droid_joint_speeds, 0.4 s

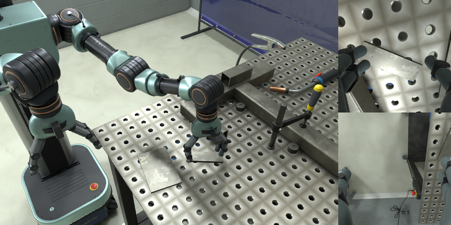R joints 109 -24 2 8 -109 -65, 622 19 234, 0 0 -100, 0 100 0, 126, tips 0 -75 146, 12 74 147, -12 74 147. L joints 69 16 42 9 -105 61, 699 396 47, 14 -2 -99, -28 -96 -2, 83, tips 0 54 146, 12 -47 146, -12 -45 146. Torso joints 600. Camera 1102 -11 763, -60 40 -69, 56 83 -1

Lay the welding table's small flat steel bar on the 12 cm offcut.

[0.00, 0.00, 0.00, 0.00, 0.00, 0.00, 0.00, 0.000, 0.000, 0.000, 0.000, 0.000, 0.000, 0.000, 0.000, 0.000, 0.03, -0.03, -0.04, -0.09, -0.01, 0.47, 0.54, 0.000, -0.026, -0.018, 0.000, 0.022, -0.029, 0.000, 0.020, -0.029, 0.000]
